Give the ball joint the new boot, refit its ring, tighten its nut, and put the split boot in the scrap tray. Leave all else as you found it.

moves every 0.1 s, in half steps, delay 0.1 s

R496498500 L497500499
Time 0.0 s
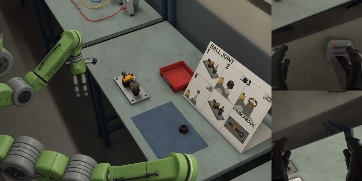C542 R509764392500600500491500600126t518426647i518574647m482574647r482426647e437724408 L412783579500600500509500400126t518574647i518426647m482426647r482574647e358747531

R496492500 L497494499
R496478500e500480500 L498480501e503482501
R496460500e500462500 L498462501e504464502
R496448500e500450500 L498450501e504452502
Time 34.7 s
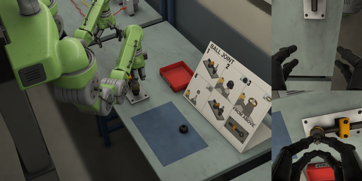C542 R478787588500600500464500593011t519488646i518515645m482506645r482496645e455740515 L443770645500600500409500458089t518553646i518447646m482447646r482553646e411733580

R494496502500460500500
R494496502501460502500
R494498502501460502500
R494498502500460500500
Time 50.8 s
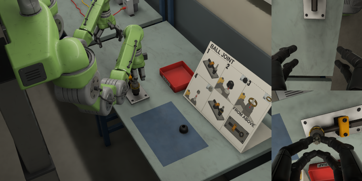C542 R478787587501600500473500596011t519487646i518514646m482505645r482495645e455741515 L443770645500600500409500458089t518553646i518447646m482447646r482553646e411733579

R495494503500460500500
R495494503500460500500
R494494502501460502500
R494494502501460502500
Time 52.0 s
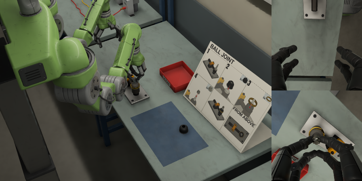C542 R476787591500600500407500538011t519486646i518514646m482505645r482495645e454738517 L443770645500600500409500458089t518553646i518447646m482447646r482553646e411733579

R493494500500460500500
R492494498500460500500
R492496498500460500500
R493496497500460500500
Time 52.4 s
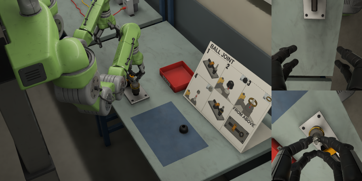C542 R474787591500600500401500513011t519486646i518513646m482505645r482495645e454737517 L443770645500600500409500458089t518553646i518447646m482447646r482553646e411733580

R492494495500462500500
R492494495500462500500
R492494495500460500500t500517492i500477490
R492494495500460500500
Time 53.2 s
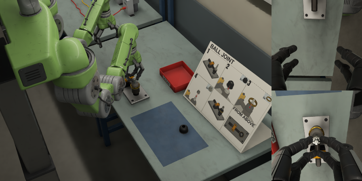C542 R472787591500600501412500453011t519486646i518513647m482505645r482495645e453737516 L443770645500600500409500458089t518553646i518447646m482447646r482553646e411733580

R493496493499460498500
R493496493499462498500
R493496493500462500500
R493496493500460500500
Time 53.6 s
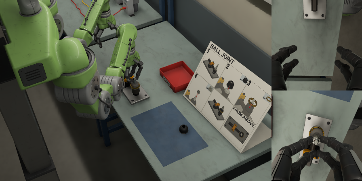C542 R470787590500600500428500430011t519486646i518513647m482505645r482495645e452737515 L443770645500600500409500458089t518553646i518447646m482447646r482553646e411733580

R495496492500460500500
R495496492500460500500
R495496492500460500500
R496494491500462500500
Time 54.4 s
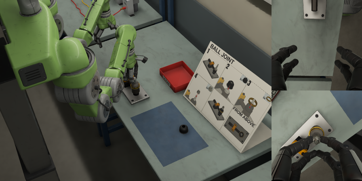C542 R469787588500600500476500403011t519486646i518514647m482505645r482495645e451737513 L443770645500600500409500458089t518553646i518447646m482447646r482553646e411733580

R499494491500462500500
R499496491500460500500
R499496491502460499500
R499494491502460499500
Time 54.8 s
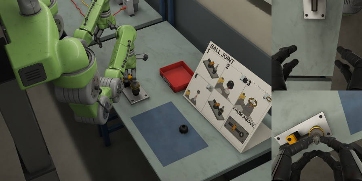C542 R469787586499600500508500400011t518486646i518514646m482505645r482495645e451736512 L443770645500600500409500458089t518553646i518447646m482447646r482553646e411733580

R501494490500460500500
R502494492500462500500
R500494493500462500500
R499494491502460499500
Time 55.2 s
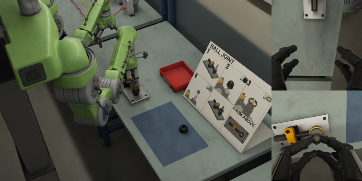C542 R469787585499600499536500407011t518487646i518514647m482505645r482495645e451736511 L443770645500600500409500458089t518553646i518447646m482447646r482553646e411733580

R502494492502460499500
R502494492502460499500
R502494492499460498500
R502494492499462498500
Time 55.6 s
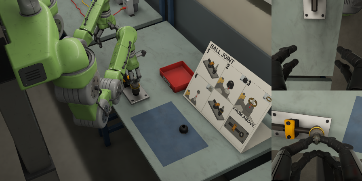C542 R470787584499600500559500419011t518486646i518514647m482505645r482495645e451735509 L443770645500600500409500458089t518553646i518447646m482447646r482553646e411733580

R503494493502462499500
R503494493502460499500
R503494493500460500500
R503494493500460500500
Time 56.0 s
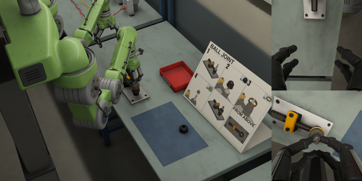C542 R471787583500600499579500439011t518487646i518514647m482505645r482495645e451734509 L443770645500600500409500458089t518553646i518447646m482447646r482553646e411733580

R503494493502460499500
R504494495502460499500
R504494495500462500500
R504494495500462500500
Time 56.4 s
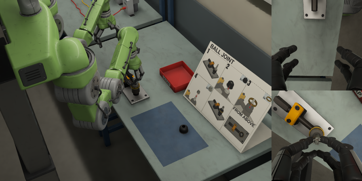C542 R472787582500600499593500465011t518487646i518514647m482505645r482495645e452733508 L443770645500600500409500458089t518553646i518447646m482447646r482553646e411733580

R504494495502460499500
R504494495503460501500
R504494495503460501500
R504494495500464500500
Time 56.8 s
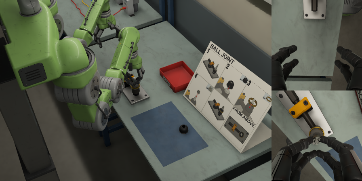C542 R473786582500600500600500496011t518487646i518514647m482505645r482495645e452732508 L443770645500600500409500458089t518553646i518447646m482447646r482553646e411733580

R502494496500478500500
hold
R500496496502498499500
hold
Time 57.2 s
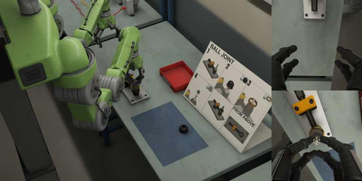C542 R474786582500600499600500506011t518487646i518514647m482505645r482495645e452731508 L443770645500600500409500458089t518553646i518447646m482447646r482553646e411733580

R498498497500500500500
hold
hold
hold
hold
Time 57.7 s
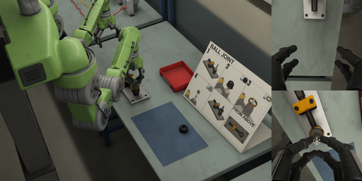C542 R474787582500600499600500506011t518487646i518514647m482504645r482494645e452731508 L443770645500600500409500458089t518553646i518447646m482447646r482553646e411733580

hold
Rr500521487
Rm500479488r500520487
Rt500515492i500477489m500481488r500519488
Rt500508497i500489496m500492495r500508496
Rt500499500i500500501m500503500r500498500
Ri500501500m500504501r500496501
Rt500498500i500501500m500505501r500496501
Rt500498500i500501499r500496500
Rt500497500i500502499m500504500
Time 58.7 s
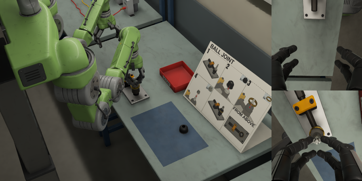C542 R474786581500600499600500506016t518485646i518516647m482508645r482491646e452731508 L443770645500600500409500458089t518553646i518447646m482447646r482553646e411733580

Rt500492500i500509499m500513500r500487500
Rt500494500i500508500m500513501r500488501
Rt500497500i500504500m500510501
hold
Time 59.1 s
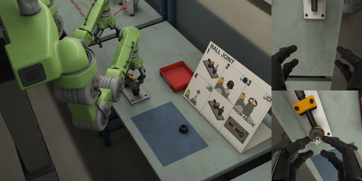C542 R474786581500600499600500507029t518478646i518523647m482519646r482481646e452731508 L443770645500600500409500458089t518553646i518447646m482447646r482553646e411733580

R498498497500508500500i500499500
R498496497502520499500
R494496499502534499500
R492496498500548500500
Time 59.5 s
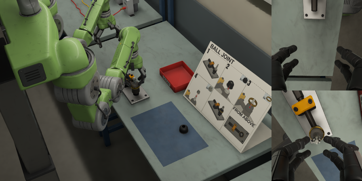C542 R474786581500600500600500497029t518478646i518523647m482523647r482477646e452732508 L443770645500600500409500458089t518553646i518447646m482447646r482553646e411733580

R490496499500564500500
R487500501500580500500
R486498504500588500500
R487498506500590500500
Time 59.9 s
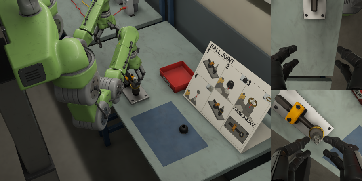C542 R472786582500600499590500457029t518478646i518523647m482523647r482477646e452733508 L443770645500600500409500458089t518553646i518447646m482447646r482553646e411733580

R490498506500588500500
R491500508502588499500
R494498509502590499500
R497500509500590500500
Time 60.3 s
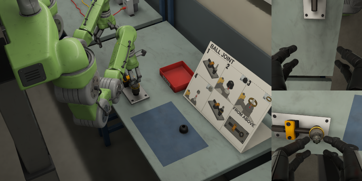C542 R469786584500600500545500411029t518478646i518523647m482523647r482477646e451735510 L443770645500600500409500458089t518553646i518447646m482447646r482553646e411733580

R498498511500590500500
R500498512500590500500
R502498511500590500500
R504498509500590500500
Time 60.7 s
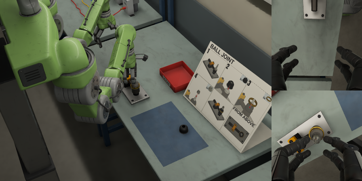C542 R469786587500600500481500402029t518478646i518523647m482523647r482477646e451736513 L443770645500600500409500458089t518553646i518447646m482447646r482553646e411733580

R507498507502590499500
R509498506502590499500
R509498503500588500500
R511498502500590500500
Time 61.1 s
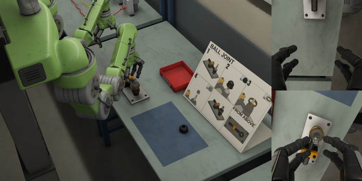C542 R471786590500600500420500440029t518478646i518523647m482523647r482477646e453737516 L443770645500600500409500458089t518553646i518447646m482447646r482553646e411733580

R511500502500590500500
R512500500500590500500
R512498500502588499500
R512498497502590499500
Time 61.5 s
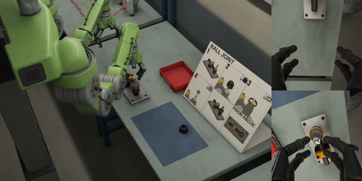C542 R473786591500600500400500493029t518478646i518523647m482523647r482477646e454737517 L443770645500600500409500458089t518553646i518447646m482447646r482553646e411733580

R512498492500590500500
R512498490500590500500
R511498488500590500500
R509498487500590500500
